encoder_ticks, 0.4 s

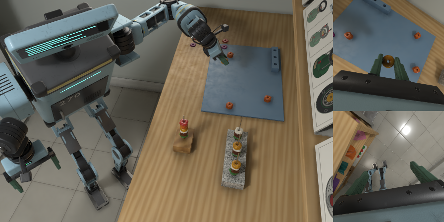R joints 3 133 40 113 127 -81 43, 431 -291 243, 0 0 -100, 0 -100 0, 110. L joints 127 107 -86 129 -119 93 76, 352 596 154, 30 49 -82, 85 -53 0, 30. Torso joints 382. Base. Camera 1048 -246 1055, -53 38 -76, 62 78 -4
2087,3557,2498,3328,3496,1122,2543,110,3490,3269,1071,3513,693,3105,2911,30,382,0,0,2048

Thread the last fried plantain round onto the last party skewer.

2087,3556,2498,3328,3496,1122,2542,110,3480,3138,1131,3576,744,3176,2977,24,382,0,0,2048
